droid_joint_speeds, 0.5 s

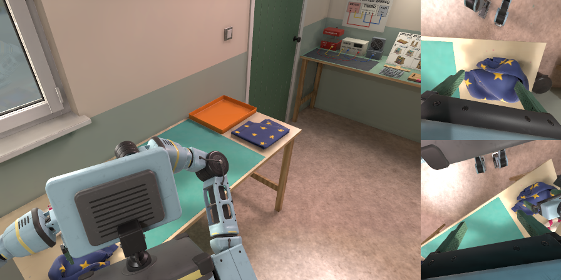R joints 156 18 -67 97 -52 115 -86, 360 -60 342, 0 0 -100, 0 100 0, 110. L joints 143 41 -82 123 113 -99 95, 395 150 162, 0 0 -100, -18 98 0, 110. Torso joints 287. Base. Camera -361 10 1091, 73 -35 -58, -44 -90 -2

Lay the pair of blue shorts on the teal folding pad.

[0.00, 0.00, 0.00, 0.00, 0.00, 0.00, 0.00, 0.00, -0.01, -0.06, -0.06, -0.05, -0.05, 0.04, 0.28, 0.10, 0.000, 0.000, 0.000, 0.000]
